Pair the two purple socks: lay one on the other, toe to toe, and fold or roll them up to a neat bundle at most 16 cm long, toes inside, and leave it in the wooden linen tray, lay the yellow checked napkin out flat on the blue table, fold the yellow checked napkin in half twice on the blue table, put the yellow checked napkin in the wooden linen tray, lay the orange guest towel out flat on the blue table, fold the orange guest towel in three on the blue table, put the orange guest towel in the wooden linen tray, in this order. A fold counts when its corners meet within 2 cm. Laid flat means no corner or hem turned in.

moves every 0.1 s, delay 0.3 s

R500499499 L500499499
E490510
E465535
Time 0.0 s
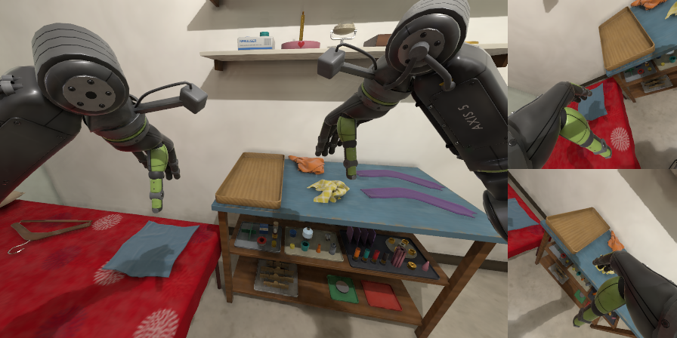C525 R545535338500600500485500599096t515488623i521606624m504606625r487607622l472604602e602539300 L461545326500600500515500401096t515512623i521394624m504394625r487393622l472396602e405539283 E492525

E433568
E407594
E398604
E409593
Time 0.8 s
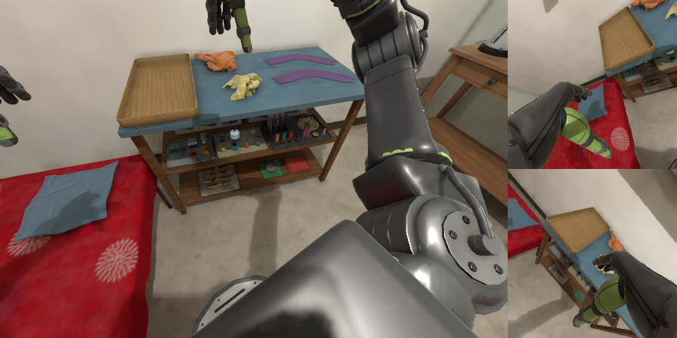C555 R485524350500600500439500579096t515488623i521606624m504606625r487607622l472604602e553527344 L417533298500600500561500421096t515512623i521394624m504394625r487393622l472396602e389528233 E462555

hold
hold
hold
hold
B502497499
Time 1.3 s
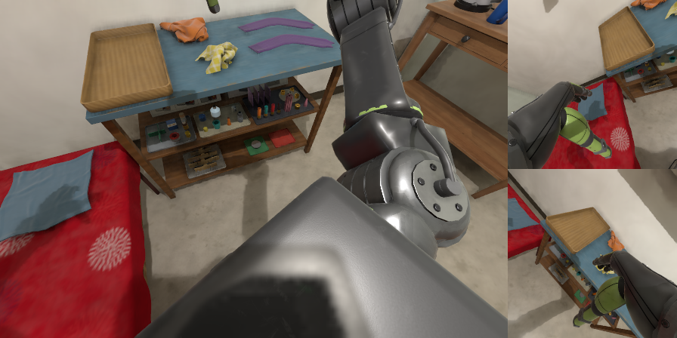C557 R480523349500600500435500576096t515488623i521606624m504606625r487607622l472604602e548526347 L414532295500600500565500424096t515512623i521394624m504394625r487393622l472396602e389527229 E460557

B505492497
B509485494
B513478490
R502500502 B517471488
B521465485
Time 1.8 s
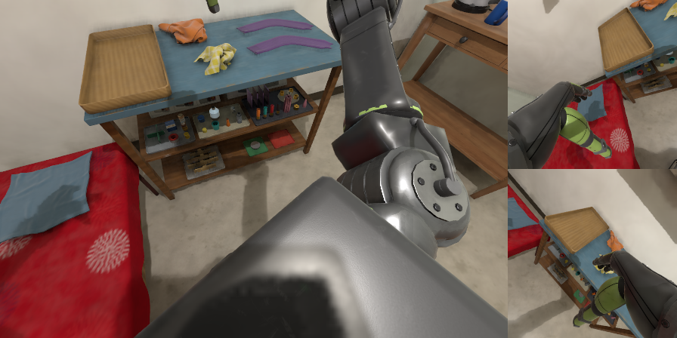C557 R479522349500600500435500576096t515488623i521606624m504606625r487607622l472604602e548526347 L414532295500600500565500424096t515512623i521394624m504394625r487393622l472396602e389527228 E460557

B524459483
B527454481
L501499500 B530449480
B532446478
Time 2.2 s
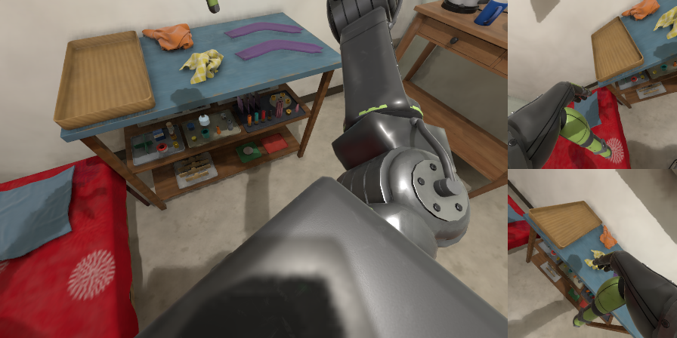C557 R479523349500600500435500576096t515488623i521606624m504606625r487607622l472604602e548526348 L414532295500600500565500424096t515512623i521394624m504394625r487393622l472396602e389527229 E460557

B533443476
B534441475
B535439475
B536438474
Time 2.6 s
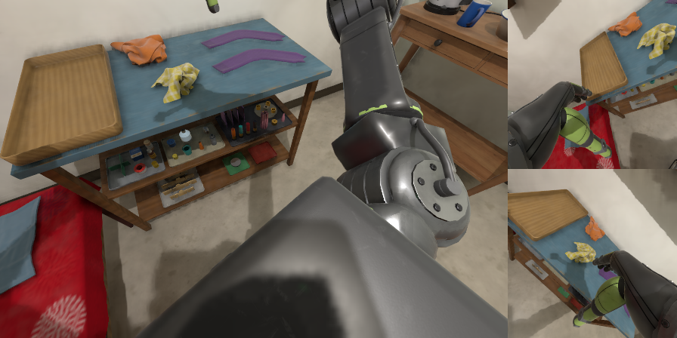C557 R479523349500600500435500576096t515488623i521606624m504606625r487607622l472604602e548526347 L414532295500600500565500424096t515512623i521394624m504394625r487393622l472396602e389527229 E460557

B536438474
B535439475
B534441476
B533444477
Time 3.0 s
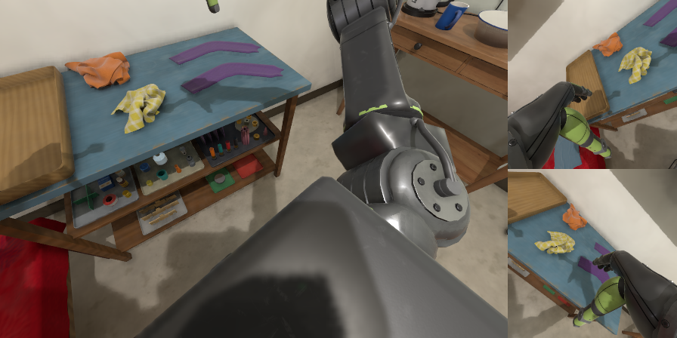C557 R480523349500600500435500576096t515488623i521606624m504606625r487607622l472604602e546526344 L414532295500600500565500424096t515512623i521394624m504394625r487393622l472396602e388527224 E460557

B531448478
B528452480
B525456482
B523461484
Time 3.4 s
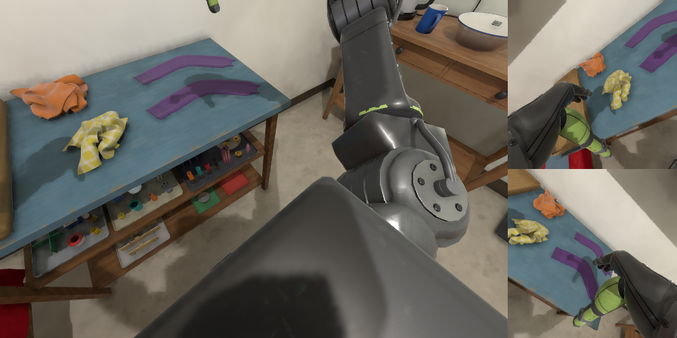C557 R480523349500600500435500576096t515488623i521606624m504606625r487607622l472604602e548526346 L414532295500600499565500424096t515512623i521394624m504394625r487393622l472396602e389527228 E460557

B520468486
B516474489
B511480492
B507487495
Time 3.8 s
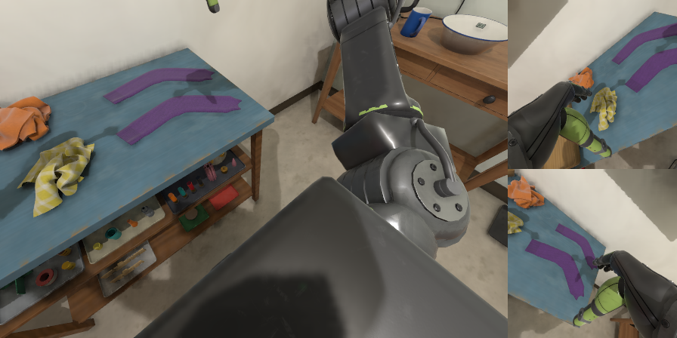C557 R479523349500600499435500576096t515488623i521606624m504606625r487607622l472604602e547526345 L414532295500600499565500424096t515512623i521394624m504394625r487393622l472396602e388527226 E460557

B504495497
hold
hold
hold
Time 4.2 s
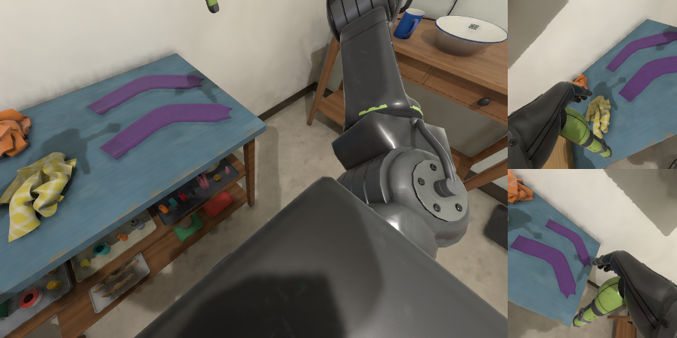C557 R479523349500600500435500576096t515488623i521606624m504606625r487607622l472604602e547526346 L414532295500600500565500424096t515512623i521394624m504394625r487393622l472396602e388527228 E460557

hold
R501499500 L501499500
R500496499e499497500 L500496499e500497500
R500489498e499490500 L500489498e500490500
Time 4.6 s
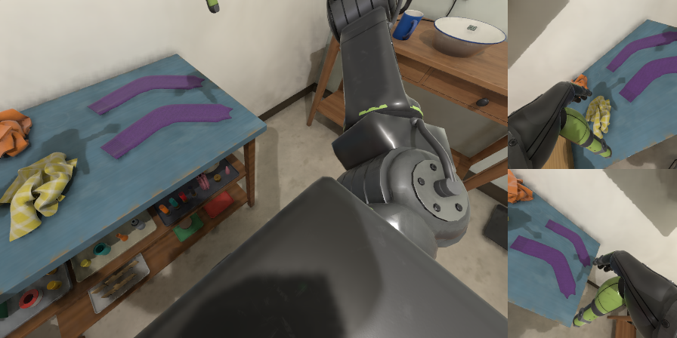C557 R480523349500600500435500576096t515488623i521606624m504606625r487607622l472604602e548526347 L414532295500600500565500424096t515512623i521394624m504394625r487393622l472396602e389527229 E460557

R500481498e500482500 L500481498e500483500
R500475498e499477500 L500475499e501478500
R500472499e498476499 L500473499e501476501
R500476499e499478500 L500476499e501478501
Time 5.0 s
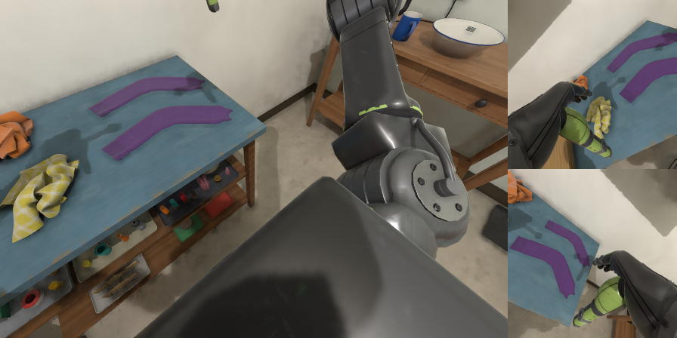C557 R480522349500600500435500576096t515488623i521606624m504606625r487607622l472604602e548526347 L414532295500600500565500424096t515512623i521394624m504394625r487393622l472396602e389527229 E460557

R500478499e500479500 L500479499e500479500
R500479499e500480500 L501479499e500480500
R500479499e500481500 L501479498e500480500
R501480498e500481500 L500480498e500481500
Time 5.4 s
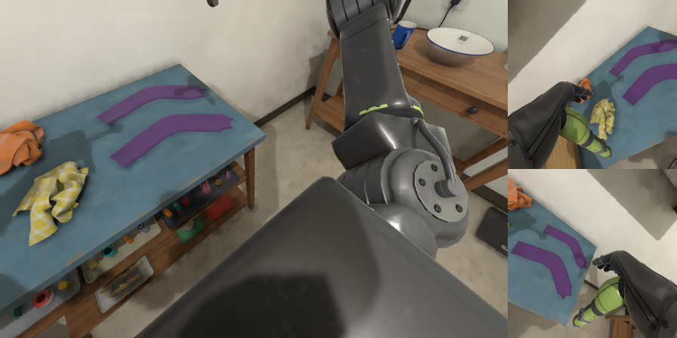C557 R479521349500600500435500576096t515488623i521606624m504606625r487607622l472604602e547526347 L414531295500600500565500424096t515512623i521394624m504394625r487393622l472396602e389527229 E460557

R501481498e500482500 L500481498e499482500
R500485499e502484501 L500485499e498484499
R500492499
hold
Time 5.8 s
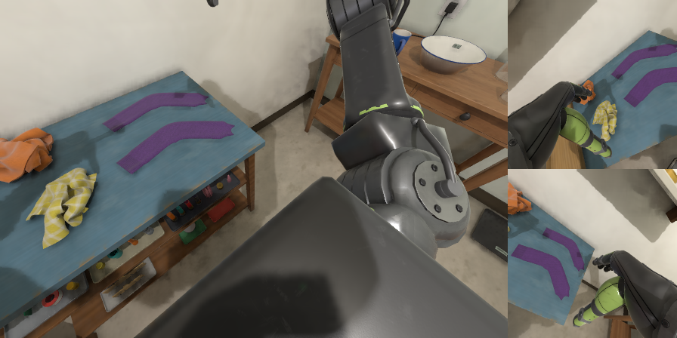C557 R479521349500600500435500576096t515488623i521606624m504606625r487607622l472604602e547526347 L414531295500600500565500424096t515512623i521394624m504394625r487393622l472396602e389527229 E460557

hold
hold
hold
E501500
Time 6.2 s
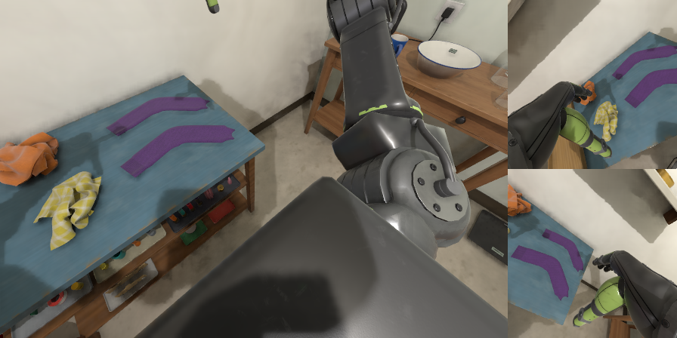C557 R479522349500600500435500576096t515488623i521606624m504606625r487607622l472604602e548526347 L414532295500600500565500424096t515512623i521394624m504394625r487393622l472396602e389527228 E460557

E516496
E544488
E578478
E605470
E617466
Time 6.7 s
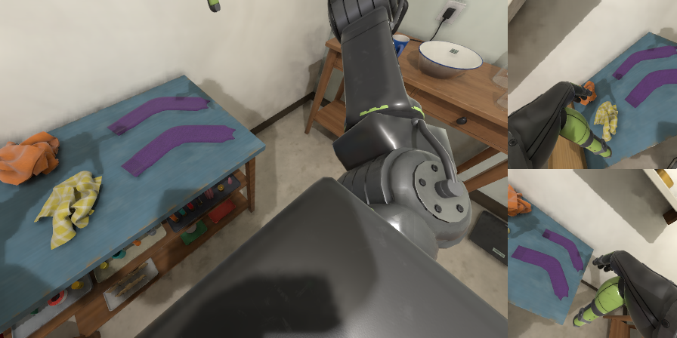C556 R487523350500600500440500580096t515488623i521606624m504606625r487607622l472604602e555526344 L418532300500600500560500420096t515512623i521394624m504394625r487393622l472396602e389527235 E463556

E610468
E585475
E551486
hold
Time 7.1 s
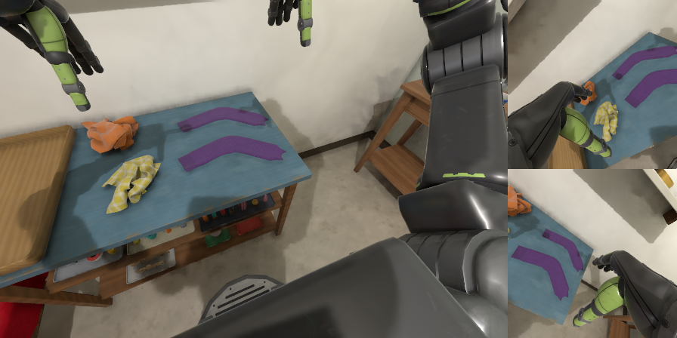C549 R541525343500600500482500598096t515488623i521606624m504606625r487607622l472604602e600529307 L458535329500600500518500402096t515512623i521394624m504394625r487393622l472396602e403530284 E490549

hold
hold
hold
hold
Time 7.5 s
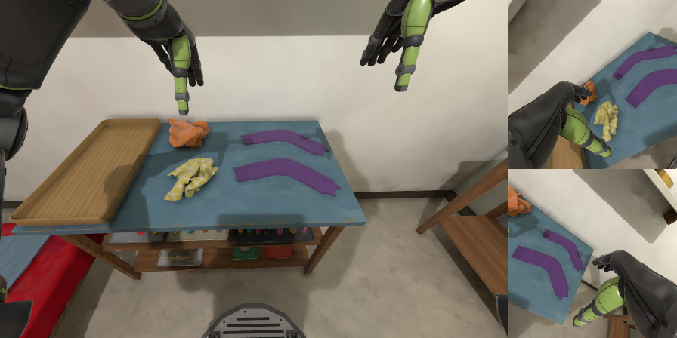C546 R561526335500600500499500600096t515488623i521606624m504606625r487607622l472604602e612530289 L476536335500600500501500400096t515512623i521394624m504394625r487393622l472396602e414531300 E500546

hold
B502500500
B510500500
B522500500
B535500500
B544500500
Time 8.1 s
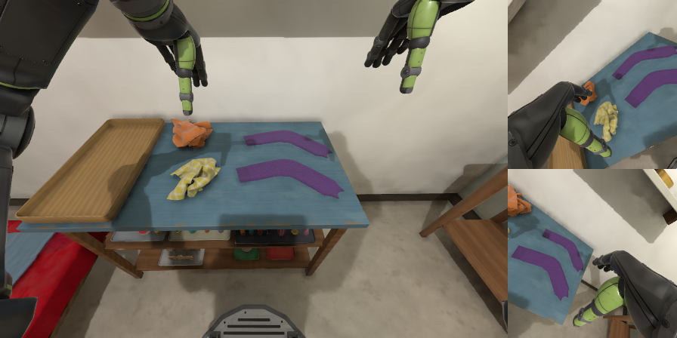C546 R561526334500600500500500600096t515488623i521606624m504606625r487607622l472604602e612530290 L476536335500600500501500400096t515512623i521394624m504394625r487393622l472396602e414531302 E500546

B548500500
B547500500
B541500500
B531500500
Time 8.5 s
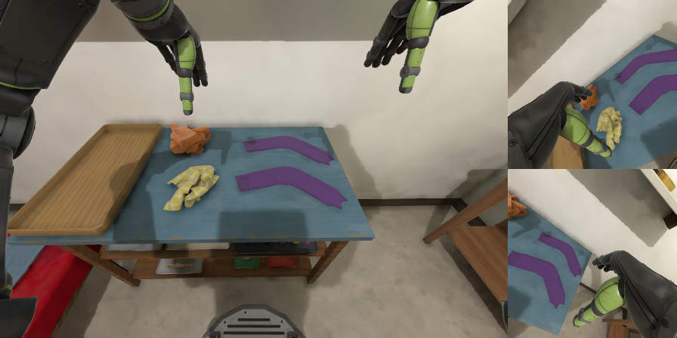C546 R561526335500600500500500600096t515488623i521606624m504606625r487607622l472604602e612530292 L476536336500600500501500400096t515512623i521394624m504394625r487393622l472396602e414531304 E500546

B518500500
hold
hold
hold
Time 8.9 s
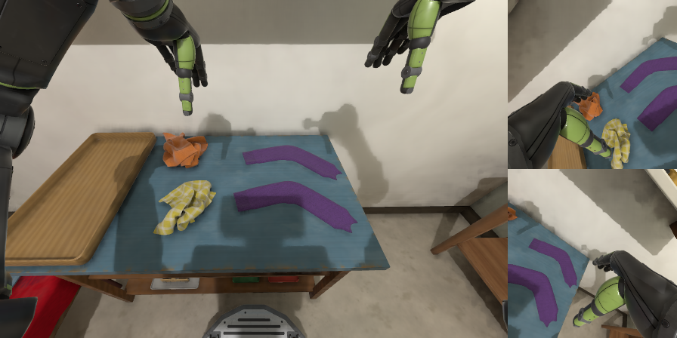C546 R561526334500600499500501600096t515488623i521606624m504606625r487607622l472604602e612530287 L476536334500600499501499400096t515512623i521394624m504394625r487393622l472396602e414530299 E500546

hold
hold
hold
hold
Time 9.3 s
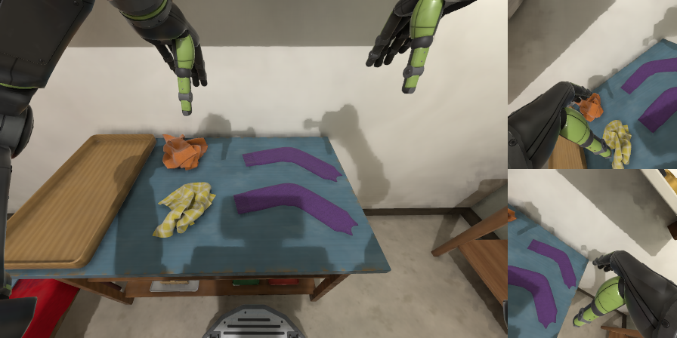C546 R561526334500600500500500600096t515488623i521606624m504606625r487607622l472604602e612530289 L476536335500600500501500400096t515512623i521394624m504394625r487393622l472396602e414531301 E500546

hold
hold
R499499499 L499499499 E500509
E500521
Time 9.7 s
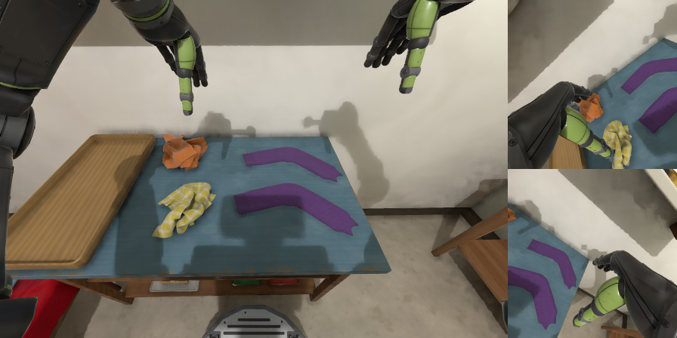C546 R561526334500600500499500600096t515488623i521606624m504606625r487607622l472604602e612530289 L476536335500600500501500400096t515512623i521394624m504394625r487393622l472396602e414531300 E500546

E500526
hold
hold
hold
